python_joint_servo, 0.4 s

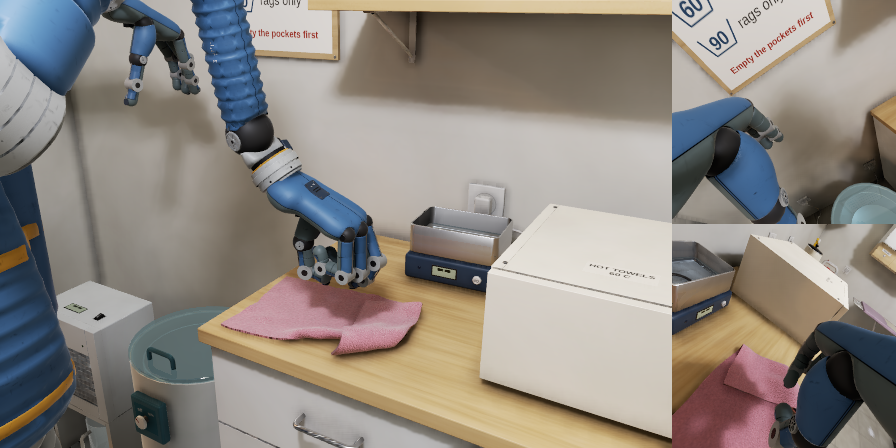R joints 132 -9 2 120 106 36 -19, 545 -379 89, 0 -3 -100, 13 -99 3, 14, tips 29 47 176, 32 104 178, 10 70 119, -18 65 106. L joints 141 33 45 108 90 51 -109, 704 193 373, 0 0 -100, -100 0 0, 154, tips 26 17 196, 37 -167 198, 7 -168 200, -22 -169 194. Torso joints 380. Camera -318 -928 600, 79 50 -36, 53 -85 -1
right.servo_j([2.302, -0.158, 0.030, 2.096, 1.850, 0.621, -0.331])
right.gripper.move(0.014)
right.move_thumb(0.029, 0.047, 0.176)
right.move_index(0.032, 0.104, 0.178)
right.move_middle(0.010, 0.070, 0.119)
right.move_ring(-0.018, 0.065, 0.106)
left.servo_j([2.456, 0.572, 0.787, 1.892, 1.565, 0.891, -1.898])
left.gripper.move(0.154)
left.move_thumb(0.026, 0.017, 0.196)
left.move_index(0.037, -0.167, 0.198)
left.move_middle(0.007, -0.168, 0.200)
left.move_ring(-0.022, -0.169, 0.194)
torso.move(0.380)

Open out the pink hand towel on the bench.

right.servo_j([2.145, -0.159, -0.026, 2.105, 1.443, 0.637, -0.027])
right.move_index(0.031, 0.103, 0.178)
right.move_ring(-0.018, 0.064, 0.107)
